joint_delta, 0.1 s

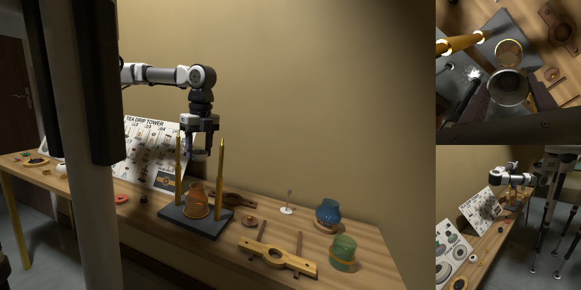R joints -41 97 81 143 78 89 25, 485 -151 230, -1 0 -100, 79 -61 -1, 55. Torso joints 658. Base. Camera -72 -369 432, 92 26 -28, 29 -96 6

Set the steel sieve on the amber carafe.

R502479569510570474494489 B500500500
